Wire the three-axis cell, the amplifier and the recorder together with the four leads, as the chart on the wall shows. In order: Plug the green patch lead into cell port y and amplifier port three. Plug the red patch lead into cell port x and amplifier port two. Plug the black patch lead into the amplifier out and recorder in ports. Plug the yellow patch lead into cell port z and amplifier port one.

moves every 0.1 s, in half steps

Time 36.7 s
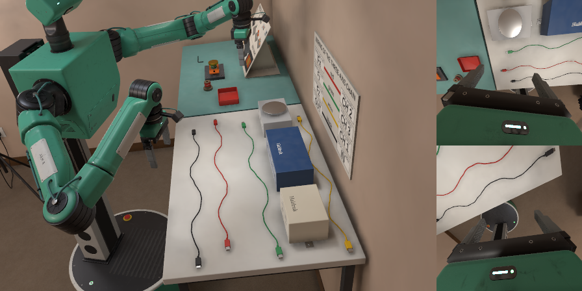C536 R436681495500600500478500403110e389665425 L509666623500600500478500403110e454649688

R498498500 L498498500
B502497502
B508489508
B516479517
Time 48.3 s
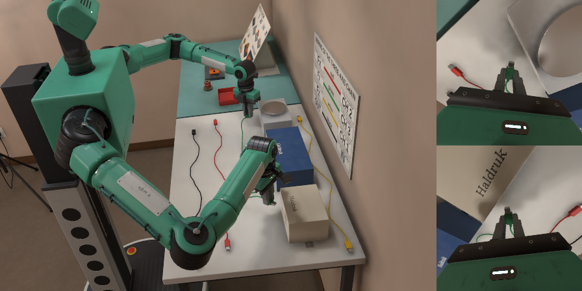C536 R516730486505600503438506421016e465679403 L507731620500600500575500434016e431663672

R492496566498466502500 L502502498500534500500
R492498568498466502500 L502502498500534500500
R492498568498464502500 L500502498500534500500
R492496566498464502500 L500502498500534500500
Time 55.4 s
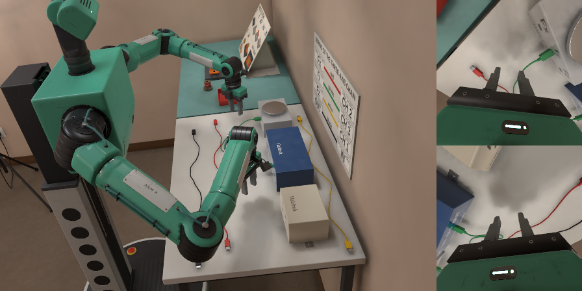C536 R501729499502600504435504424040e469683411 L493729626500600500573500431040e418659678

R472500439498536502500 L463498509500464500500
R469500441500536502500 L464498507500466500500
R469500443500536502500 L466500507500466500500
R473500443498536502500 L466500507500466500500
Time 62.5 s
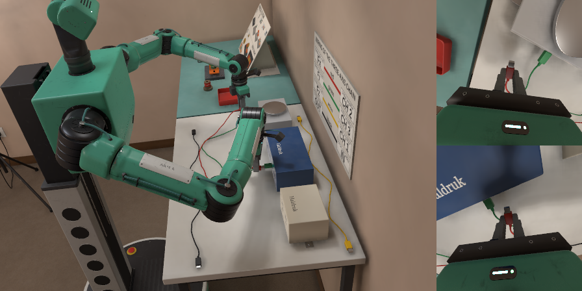C536 R509732532499600499487499401016e482681441 L502731634500600500528500404016e420659677

R505498593502468498500 L527502499500534498500
R507502593502474498500 L527506499500532500500
R512516580500482500500 L525518499502526500500
R514530558e496510571 L523526499502516500500
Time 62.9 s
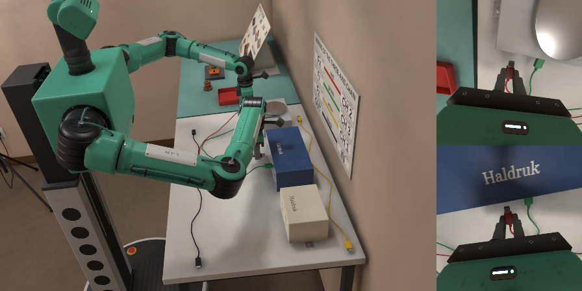C536 R512734550499600499505499400016e485679460 L508735635500600500506500400016e425661675

R510528529 L513522497500508498500
R503518505502500498500 L505510497
L498502498
R499500496
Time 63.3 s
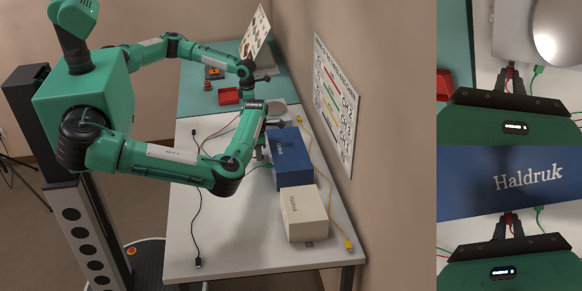C536 R513738553500600500505500400016e484681464 L509737634501600500504500400016e426662674

hold
hold
L498498498
hold
R499496496 L499496496
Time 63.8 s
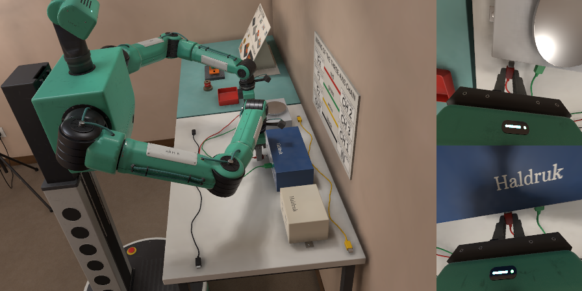C536 R513738553500600500505500400016e484681464 L509737634501600500505500400016e426662674

L497496495
R496496497
hold
hold
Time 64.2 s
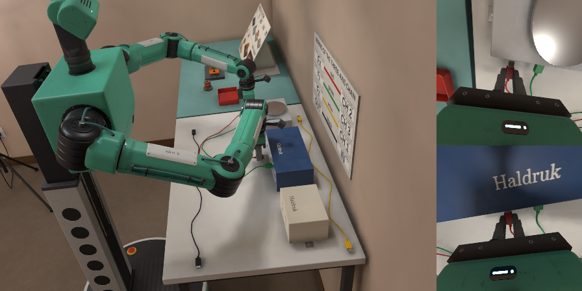C536 R513738552500600500505500400016e484681464 L509737634501600500505500400016e426662674

hold
hold
hold
L498496498
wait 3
R503496496 L504496501
R505494495 L510496502
R509496496 L510496502
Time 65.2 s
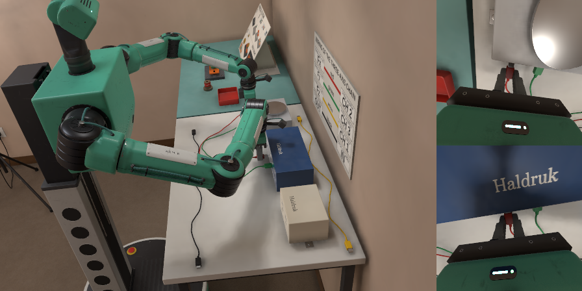C536 R514737552500600500505500400016e484681464 L511737635501600500505500400016e427663674

R511498498 L510496500
R511498498 L510496500
R511498498 L508498500
R511498498 L511498498
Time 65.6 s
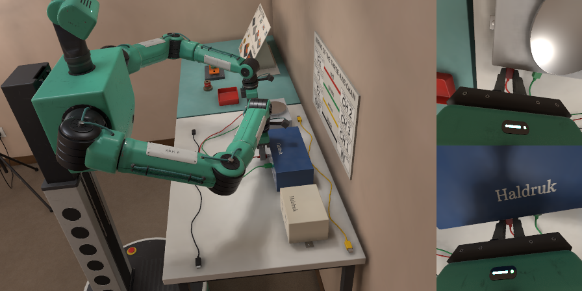C536 R517737552500600500505500400016e484680464 L513737635500600500504500400016e429663673

R513498499 L513498499500500500500e518498492
R517498497 L516496499
R517498497 L518496500
R519498498 L518496500
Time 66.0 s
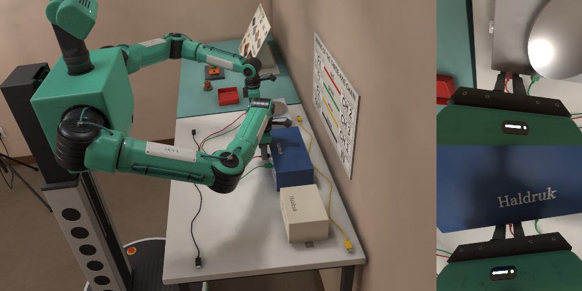C536 R518737552499600500505500400016e484679466 L515737635499600500504500400016e431663671

R519498498 L518498500
L515498499
hold
R505498497 L504496499
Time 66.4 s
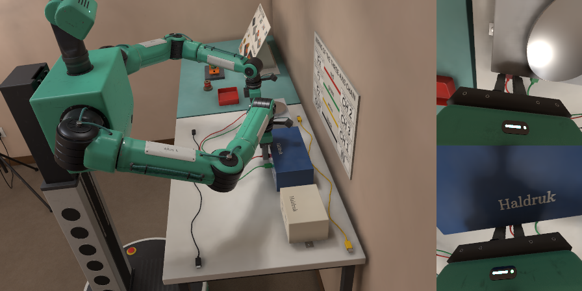C536 R519737552499600500505500400016e484679467 L515737635499600500505500400016e433663671

R498498498 L496496499
hold
R499498496 L496496497
R499498496
hold
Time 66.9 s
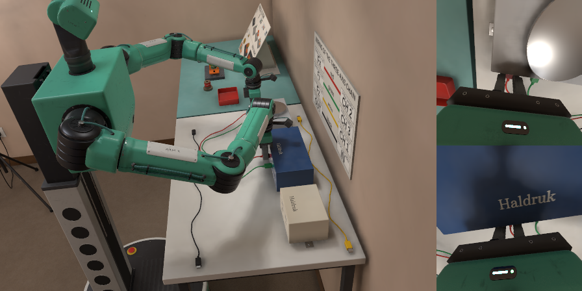C536 R519737552499600500505500400016e485679466 L515737635500600500505500400016e432663671

R499498496500502498520 L498496498500500500520
hold
R498498498500500500500
hold
